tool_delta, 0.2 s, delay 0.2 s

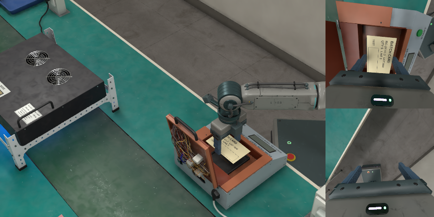R -24 1070 1928, 0 100 0, 11 0 99, 110. L 131 1260 1122, 0 100 0, 78 0 63, 75. Camera 1394, -4 70 72, 100 6 0

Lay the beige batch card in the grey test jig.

R500500500500500500500 L500500543500500500494
